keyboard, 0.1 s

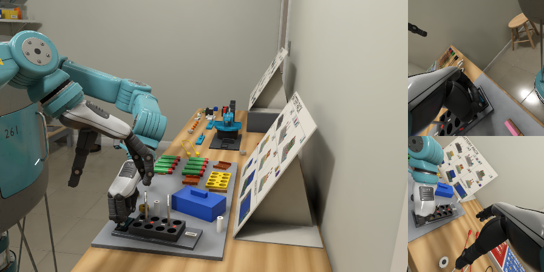R -152 245 569, 0 100 0, 98 0 21, 96, tips 15 -12 123, 21 106 124, 4 106 125. L -167 414 720, 0 100 0, 29 0 96, 0, tips 17 -40 105, 20 -50 106, 7 -44 66. Camera 442, 1 28 96, 100 -2 0

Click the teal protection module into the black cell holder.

L> thumb -2 12 5 index -2 -13 4 middle -1 0 3
